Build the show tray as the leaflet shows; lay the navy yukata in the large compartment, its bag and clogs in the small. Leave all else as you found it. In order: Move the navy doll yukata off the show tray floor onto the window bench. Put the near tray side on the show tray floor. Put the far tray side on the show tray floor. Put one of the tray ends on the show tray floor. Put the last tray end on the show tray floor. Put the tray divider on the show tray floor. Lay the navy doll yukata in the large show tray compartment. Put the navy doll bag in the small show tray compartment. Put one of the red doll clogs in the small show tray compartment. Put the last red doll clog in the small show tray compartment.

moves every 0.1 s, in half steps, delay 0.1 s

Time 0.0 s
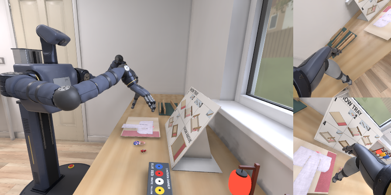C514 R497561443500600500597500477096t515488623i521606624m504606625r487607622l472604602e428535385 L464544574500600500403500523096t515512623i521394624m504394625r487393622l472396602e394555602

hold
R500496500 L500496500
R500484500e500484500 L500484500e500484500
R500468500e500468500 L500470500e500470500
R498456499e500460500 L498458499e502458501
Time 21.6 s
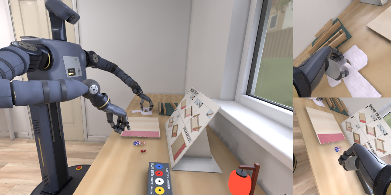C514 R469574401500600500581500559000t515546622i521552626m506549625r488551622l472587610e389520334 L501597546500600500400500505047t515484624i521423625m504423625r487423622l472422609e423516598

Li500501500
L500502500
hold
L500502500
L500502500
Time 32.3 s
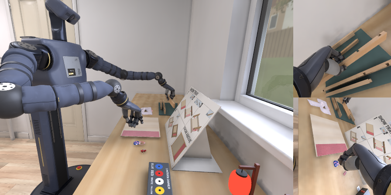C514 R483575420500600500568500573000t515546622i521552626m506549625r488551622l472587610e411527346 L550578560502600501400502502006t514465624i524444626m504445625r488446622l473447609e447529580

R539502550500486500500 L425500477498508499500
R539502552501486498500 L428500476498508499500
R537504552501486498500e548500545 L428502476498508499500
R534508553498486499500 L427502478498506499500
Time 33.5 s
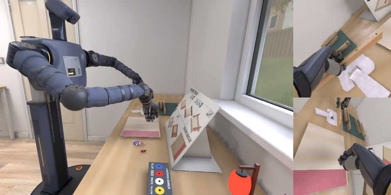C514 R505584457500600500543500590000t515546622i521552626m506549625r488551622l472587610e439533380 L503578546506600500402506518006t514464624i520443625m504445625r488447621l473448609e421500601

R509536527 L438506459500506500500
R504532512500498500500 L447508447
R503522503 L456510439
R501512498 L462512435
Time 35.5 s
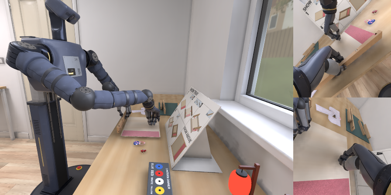C514 R508592463500600500539500592000t515546622i521552626m506549625r488551622l472587610e441536389 L465589477506600500403506522006t514464624i519443625m504445625r487446621l473448609e430562561

L497504473
hold
L499500497
Ll499500500
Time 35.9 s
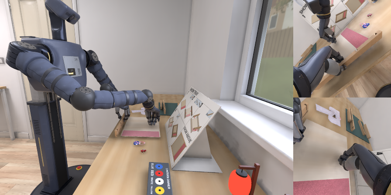C514 R508592463500600500539500592000t515546622i521552626m506549625r488551622l472587610e441536389 L464590470506600500403506522006t514464624i519443625m504445625r487446621l473448609e431566554

hold
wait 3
L500502500498500499500
R501500503 L502504501e505498504
R501504503e503496499 L503504499497498501500
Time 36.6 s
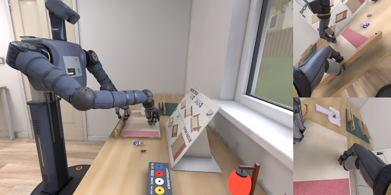C514 R508592463500600500539500592000t515546622i521552626m506549625r488551622l472587610e441536389 L464590470506600499403506522006t514464624i519443625m504445625r487446621l472448609e430565554

R500506500 L503506497497498503500i500523489m501507496r500501500l501500500
R501506498 L503510497497496503500
R500508500 L505512498497496503500
R499508502 L503512499i499522490r500503499l501501499
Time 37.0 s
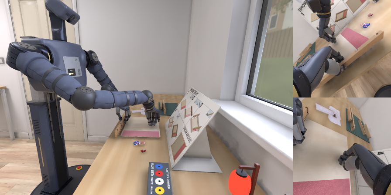C514 R508593463500600500539500592000t515546622i521552626m506549625r488551622l472587610e441536389 L465592470505600498402505520006t514464624i521443626m504444625r487446622l472448609e431566554

R499508502 L502514501
R498506499 L500512500
L500506500
L500502500i501523489m500507497
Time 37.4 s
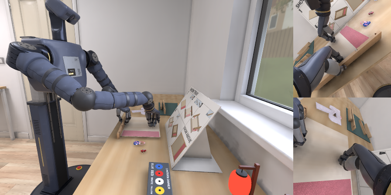C514 R508595464500600500539500592000t515546622i521552626m506549625r488551622l472587610e441537390 L466595470504600497402505519006t514464624i519443626m504444625r487447622l473448609e430566555

R500500500
hold
hold
R500500500
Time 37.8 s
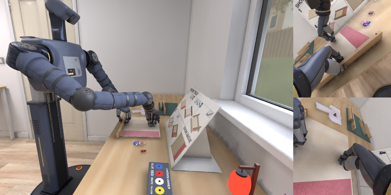C514 R508595464500600500539500592000t515546622i521552626m506549625r488551622l472587610e441537390 L466595470504600497402505519006t515464624i520443626m504444625r487446622l473448609e429566555

R500506500
R500512500
R498514499
R498518499
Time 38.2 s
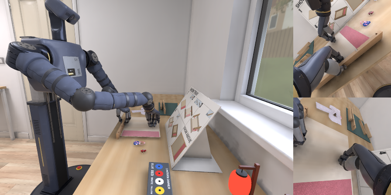C514 R508596464500600501539499592000t514546622i521551626m506549625r488551622l472587610e441537390 L466595470504600497402505519006t515464624i520443626m504444625r487446622l473448609e429566555

R498520499
R499522497
Ll499500500
hold
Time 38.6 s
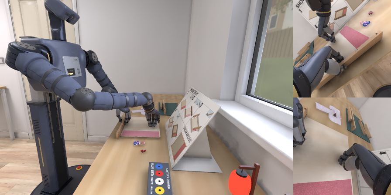C514 R508596464500600501539499592000t514546622i521550625m506549625r488551622l472587610e441537391 L465595470504600497402505519006t515464624i520443626m504444625r487446622l473448609e429566555

R499524497
hold
L503500499499500502500
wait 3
L502502501
L502504501t504468484r501503499l501501500
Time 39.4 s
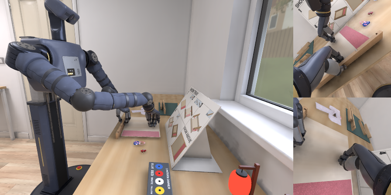C514 R508596464500600501539499592000t514546622i521550625m506549625r488551622l472587610e441537391 L465595470504600496402504519006t515464624i520443626m504444625r487446622l472448609e429566555

L504506501
hold
L504506501
hold
hold
L502504501
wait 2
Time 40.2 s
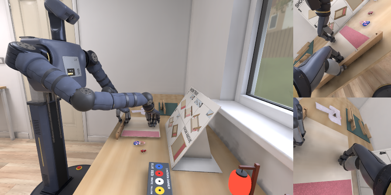C514 R508596464500600501539499592000t514546622i521550625m506549625r488551622l472587610e441537391 L465596470504600496402505519006t515464624i520443625m504444625r487446622l473448609e429566555

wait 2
L504504501
L506504502500498500500
L508504503
hold
L508504503502498501500t504468485m500506498l500501499
hold
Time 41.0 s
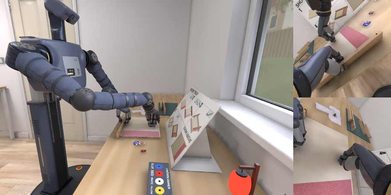C514 R508596464500600501539499592000t514546622i521550625m506549625r488551622l472587610e441537391 L466596470504600496402505518006t515464624i520443625m504445625r487446622l473448609e429566555

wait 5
L506506502
hold
L506506500499498502500
L508506501
hold
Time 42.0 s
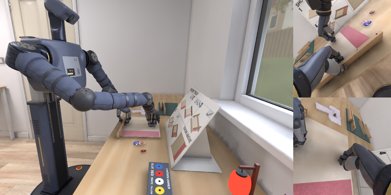C514 R508596464500600501539499592000t514546622i521550625m506549625r488551622l472587610e441537391 L466596470504600497402504517006t515465624i520443625m503445625r487447622l473448608e429566555

L508504501
hold
L508506501
L508506503
